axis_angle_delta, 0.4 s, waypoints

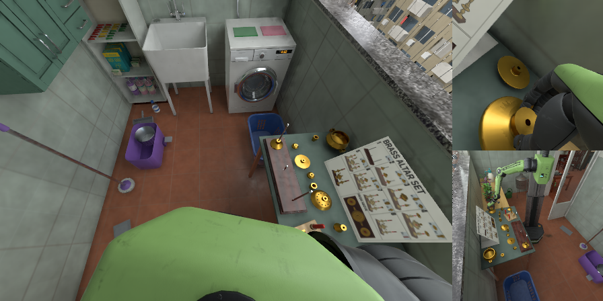R 71 -649 121, -12 -4 -99, 32 -95 0, 31, tips 14 25 124, 24 71 125, 6 71 125, -10 43 56. Base. Camera 113 10 884, 47 9 -88, 18 -98 0

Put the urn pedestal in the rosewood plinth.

position: 10.9 10.0 5.2; rotation: -0.03 0.04 1.00 12.1; gripper: 1.6; thumb: 0.4 2.9 -1.0; index: -0.2 -1.6 -0.4; middle: 0.0 -1.4 -0.5; ring: 0.0 -0.1 0.0
base: 0.0 0.0 0.0
